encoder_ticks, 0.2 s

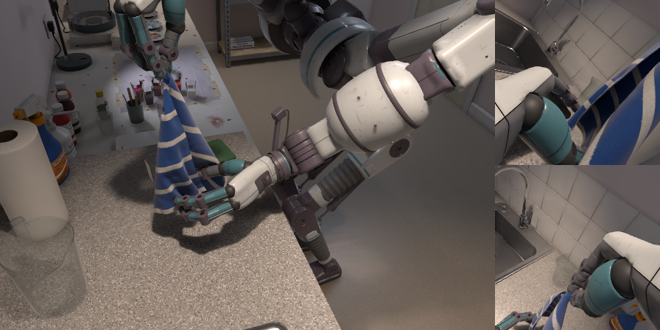R joints 164 -20 -79 57 -89 81 -117, 608 488 531, -1 13 -99, 93 37 4, 0, tips 20 51 152, 31 65 155, 6 59 151. L joints 55 130 -50 143 156 46 41, 580 503 268, 88 -40 -26, -42 -91 -1, 64, tips 22 -17 153, 30 -101 155, 5 -101 155. Torso joints 284. Camera 650 1127 832, -22 -75 -63, -96 28 1
3911,1824,1148,2692,1031,2973,716,0,20,51,152,31,65,155,6,59,151,2673,3524,1478,3671,3818,2575,2519,64,22,-17,153,30,-101,155,5,-101,155,284

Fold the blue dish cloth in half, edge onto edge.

3909,1823,1147,2688,1030,2971,712,0,25,81,139,28,42,144,7,54,149,2671,3526,1485,3672,3824,2575,2517,45,22,-29,153,30,-91,155,5,-90,155,284
